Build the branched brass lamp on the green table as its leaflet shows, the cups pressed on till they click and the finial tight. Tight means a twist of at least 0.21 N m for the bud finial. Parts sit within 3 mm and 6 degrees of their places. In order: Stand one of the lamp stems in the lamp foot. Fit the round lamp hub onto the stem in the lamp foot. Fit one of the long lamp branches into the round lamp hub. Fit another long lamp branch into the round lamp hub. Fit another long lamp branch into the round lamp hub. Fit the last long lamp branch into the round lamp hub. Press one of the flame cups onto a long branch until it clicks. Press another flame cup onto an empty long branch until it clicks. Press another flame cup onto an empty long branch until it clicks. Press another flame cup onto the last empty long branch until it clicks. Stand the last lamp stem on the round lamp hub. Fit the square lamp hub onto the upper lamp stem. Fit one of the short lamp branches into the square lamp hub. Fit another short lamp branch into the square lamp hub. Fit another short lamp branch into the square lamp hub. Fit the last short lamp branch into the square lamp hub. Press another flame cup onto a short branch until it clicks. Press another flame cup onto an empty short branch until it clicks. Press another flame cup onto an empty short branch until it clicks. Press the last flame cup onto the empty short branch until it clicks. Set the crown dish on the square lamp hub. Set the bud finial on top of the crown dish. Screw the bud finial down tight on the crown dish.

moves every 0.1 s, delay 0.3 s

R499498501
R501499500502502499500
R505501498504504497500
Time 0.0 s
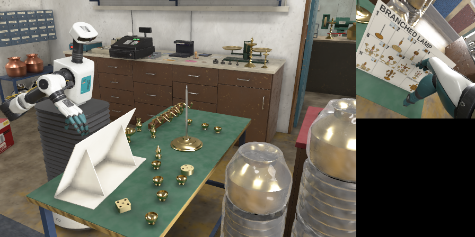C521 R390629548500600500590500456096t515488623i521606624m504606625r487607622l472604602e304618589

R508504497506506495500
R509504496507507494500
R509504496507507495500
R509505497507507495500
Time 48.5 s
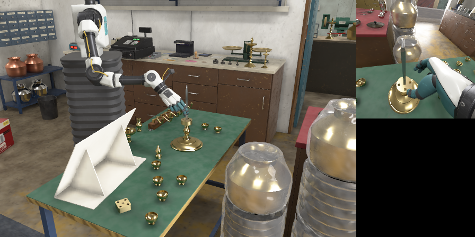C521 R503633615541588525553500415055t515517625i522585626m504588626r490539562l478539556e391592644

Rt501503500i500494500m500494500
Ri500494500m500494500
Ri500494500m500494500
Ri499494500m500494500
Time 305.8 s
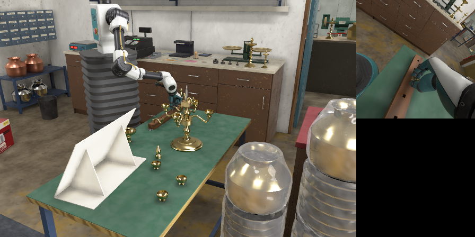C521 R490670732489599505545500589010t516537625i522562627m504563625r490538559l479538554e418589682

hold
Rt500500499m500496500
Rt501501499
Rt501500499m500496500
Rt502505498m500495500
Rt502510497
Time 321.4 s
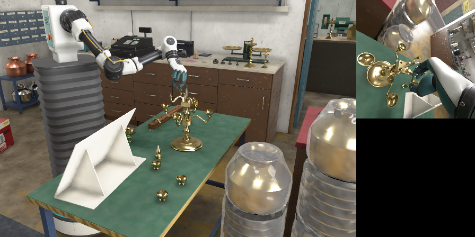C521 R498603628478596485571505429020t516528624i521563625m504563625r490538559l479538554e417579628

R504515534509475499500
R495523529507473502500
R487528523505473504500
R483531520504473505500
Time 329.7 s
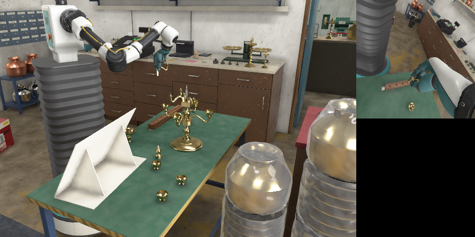C521 R471591678492600497457499590006t516536625i522561627m504553625r490538559l479538554e423567621

B499497502
B496492505
B493487509
B491482513
B489477516
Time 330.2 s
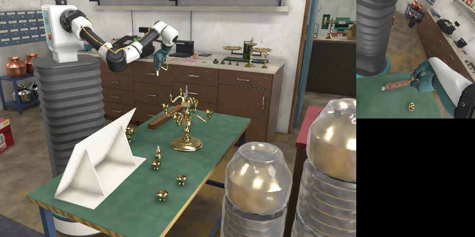C521 R471591678492600496456500590006t516536625i522561627m504553625r490538559l479538554e424567620

B487472519
B485469521
R499498501 B484467523
B483465524
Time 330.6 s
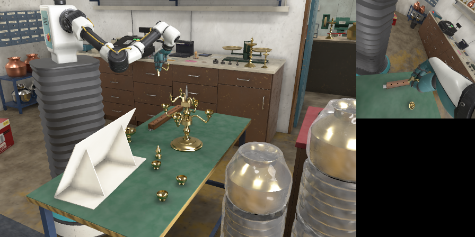C521 R472591674492600496453499588006t516536625i522561627m504553625r490538559l479538554e427567616

B483463525
B483462526
B481462527
B481464524
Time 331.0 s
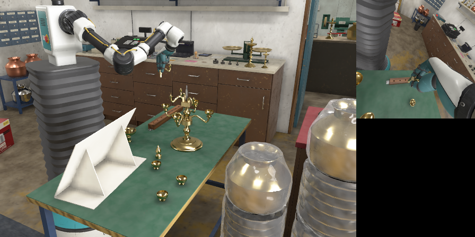C521 R476591668492600496447499585006t516536625i522561627m504553625r490538559l479538554e435567607

B483467522
R493496492 B485471520
R499499499 B488474518
B491478515
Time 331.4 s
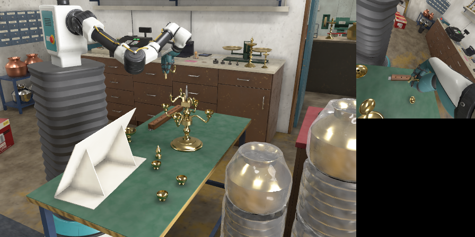C521 R482591661492599495440499580006t516536625i522561627m504553625r490538559l479538554e446562587

B493483512
R498499497500500499500 B495488509
B497493504
hold
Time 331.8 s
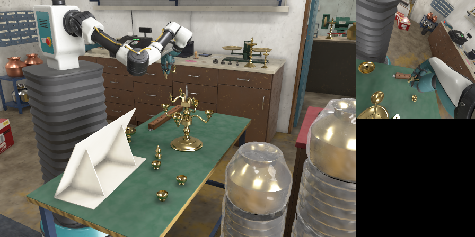C521 R484591656492600494436499577006t516536625i522561627m504553625r490538559l479538554e451564584

hold
hold
hold
hold
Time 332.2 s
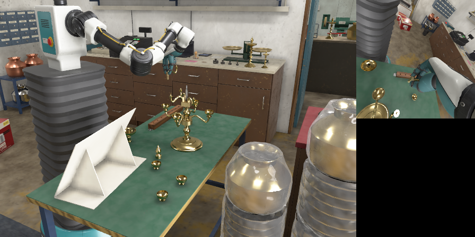C521 R486591654493600494435500576006t516536625i522561627m504553625r490538559l479538554e454563581

hold
R498499495
hold
hold
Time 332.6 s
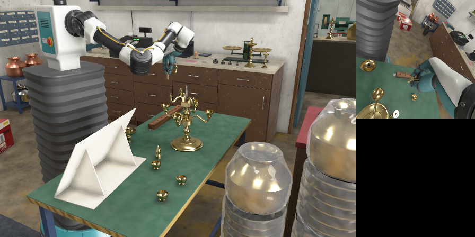C521 R486591655493600494435500576006t516536625i522561627m504553625r490538559l479538554e454563581

hold
R498501497
R498507496e501523522
R498515496e501532522
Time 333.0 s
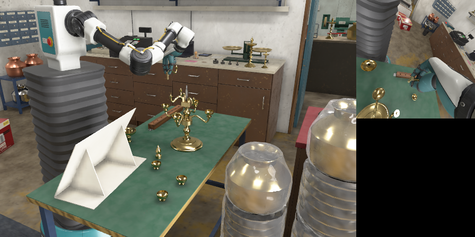C521 R486591655493600494435500576006t516536625i522561627m504553625r490538559l479538554e454563581

R497523496e501539522
R498526497e501541522
R498525497e501539522
R498521497e501537521
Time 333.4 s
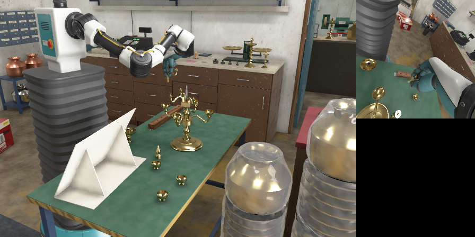C521 R486596654493600494435500576006t516536625i522561627m504553625r490538559l479538554e454566581

R497513497e503532520
R497505497e503525520
hold
R498497496
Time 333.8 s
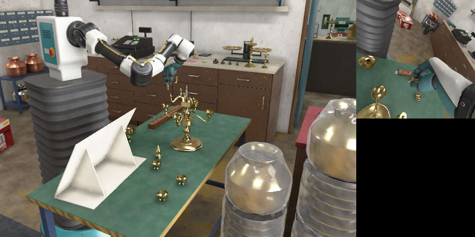C521 R486607655493600494435500576006t516536625i522561627m504553625r490538559l479538554e454578581

hold
hold
R504494491500502500500
R511486484500504500500
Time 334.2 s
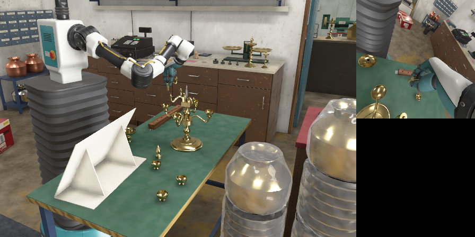C521 R486607654493600494435500576006t516536625i522561627m504553625r490538559l479538554e454578580

R518479476499507500500
R523476470499509500500
R528476466499510500500
R529481465499509500500
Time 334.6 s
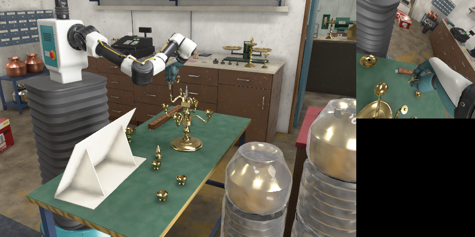C521 R490603651492599494438500578006t516536625i522561627m504553625r490538559l479538554e455574579

R531490465498509500500
R532499466498509500500
R529512470498509500500
R524521472498509500500
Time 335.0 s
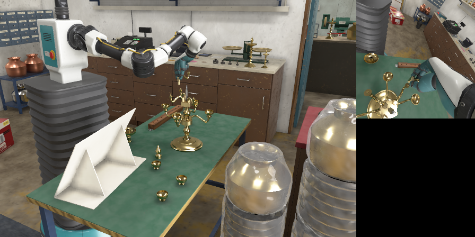C521 R503594638490599493449501586006t516536625i522561627m504553625r490538559l479538554e457564574

R514527474498508500500
R503529477499507500500
R493524483
R487515489
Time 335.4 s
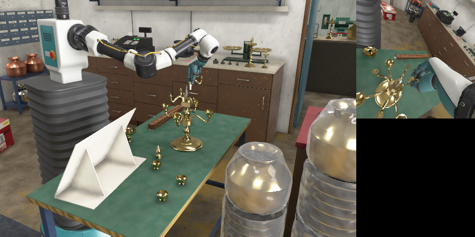C521 R518601625487599492462503592006t516536625i522561627m504553625r490538559l479538554e459566580

R488507494
hold
hold
hold
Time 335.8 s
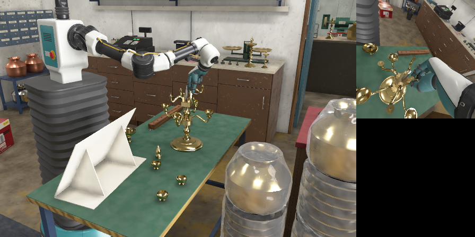C521 R516608621486599492465503594006t516536625i522561627m504553625r490538559l479538554e457565575

hold
R493500496
R493501495
hold
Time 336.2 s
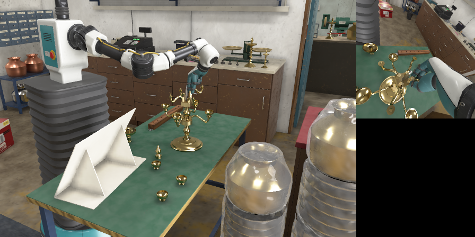C521 R516608621486599492465503594006t516536625i522561627m504553625r490538559l479538554e457565574

hold
hold
R494502498500501498500
R495505499
R495506498
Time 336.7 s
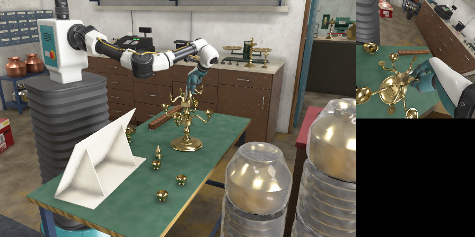C521 R516609621486599492465503594006t516536625i522561627m504553625r490538559l479538554e456565574

R494505497
R494505496
R494505496
hold
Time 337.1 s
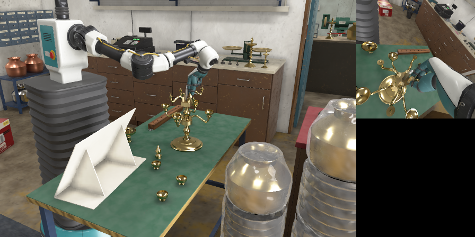C521 R516611622487599491465504594006t516536625i522561627m504553625r490538559l479538554e456566574

hold
hold
R494503497501501498500
R494506497
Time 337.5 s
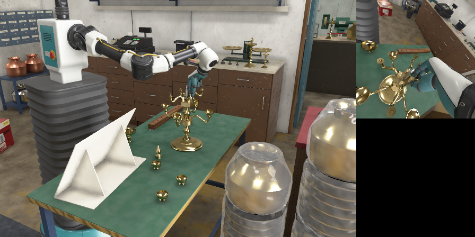C521 R516612621487599492465504594006t516536625i522561627m504553625r490538559l479538554e456566574

R495508496501501499500
R495508496
R494505497
hold
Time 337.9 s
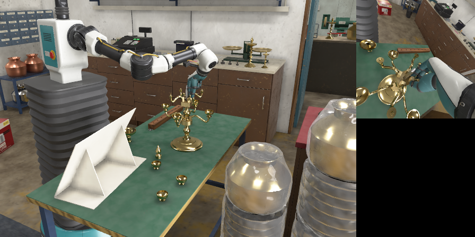C521 R516614622488599492466503594006t516536625i522561627m504553625r490538559l479538554e456566573

hold
Rt501492500i499504500m500504500
Rt503494499i498504500
Rt505495499i498504500m501505500
Rt501491500i499504500m501505500
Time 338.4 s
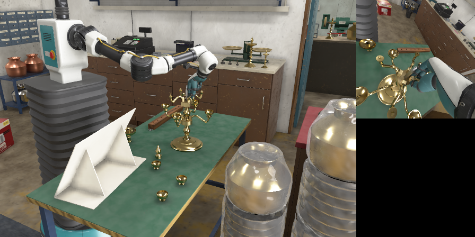C521 R516616622488599493466503594005t516536625i522561627m504551624r490538559l479538554e455568574

Rt498494501i501502500m500504500
Rt497497500i501500499m499506500
Rt498501500m499505501
Rt499503499i500498499
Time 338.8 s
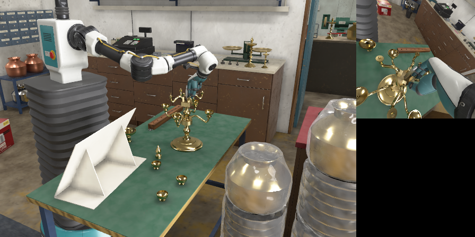C521 R516616622488599493466503594016t520530625i520566627m505557624r490538559l479538554e455568574

Ri500498499
hold
hold
hold
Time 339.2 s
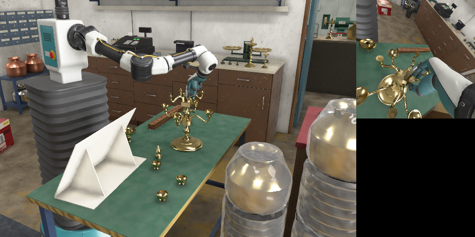C521 R516616622488599493466503594020t517528624i521564625m504563625r490538559l479538554e455568574

R495492498
R495485500
R495481501
R495480501
R495480500
R495482500
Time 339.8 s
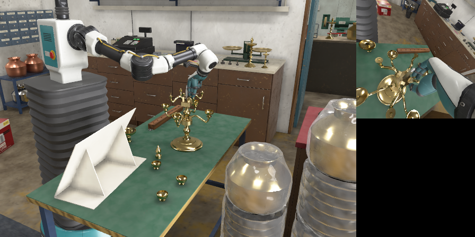C521 R516612623488599493466503594020t517528624i521563625m504563625r490538559l479538554e456566574

R495489499
hold
hold
Rt498494500i503507500m502508500r500502505l500501505
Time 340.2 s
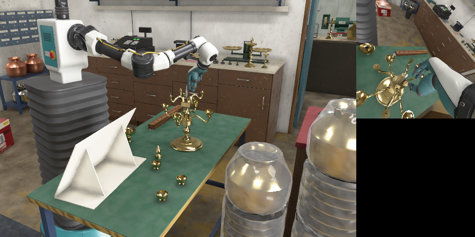C521 R517605624488599493466503594020t517528624i521563625m504563625r490538559l479538554e457565575

Rt498482500i503515500m502515500
Rt499474500i502525501m502529500
Rt500469500i501533500m501536500r500500502
Rt501477499i500526499m500526500r500500502
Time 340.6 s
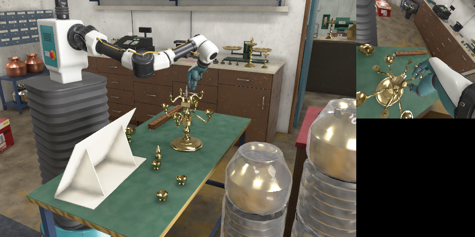C521 R517604625488599493466503594026t516526624i522567625m505567625r490538561l479538556e457565575

Rm500515499
Rt500493498i500506498
Ri500503499r500501501
Rm500501500
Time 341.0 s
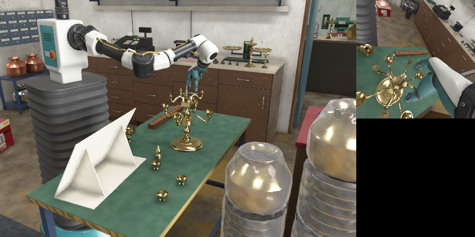C521 R517604625488599493466503594096t516492624i524603625m506604626r490539565l478539559e457565575

hold
Rl500500501
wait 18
R500499493497500494500t500511501i500492501m500494500
R507497489493499488500t500517501i500484501m500488500
R514494485489498481500i500485501m500488500
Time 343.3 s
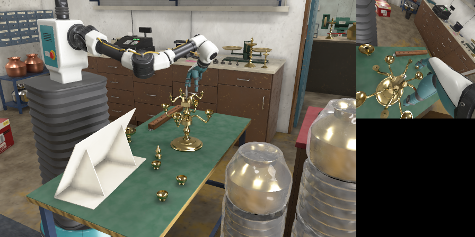C521 R517604625488599493466503594096t515488623i524606624m506606625r490540566l478539560e457565575

R519491482486499477500t500507500i500495500m500488500
R520491477483502476500t500503500i500497500m500495500
R517493474482507479500i500498500m500495500
R508501471485516487500
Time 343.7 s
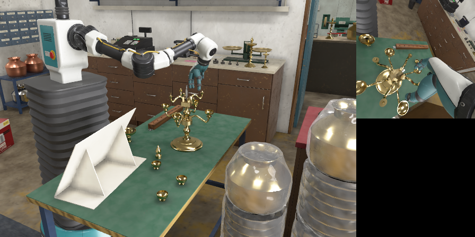C521 R522603622503598483466517592076t515503624i524592625m506596625r490540566l478539560e457564575

R499511470490525495500
R492518470493529501500
R488520472495531503500
R485521474496531503500
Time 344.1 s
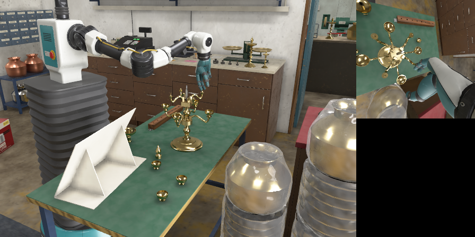C521 R532600612525587458484547587069t515505624i524589625m506589625r490540566l478539560e456563573

R485520473496531503500
R485519472497531503500
R484519473497530502500
R485517473495530501500
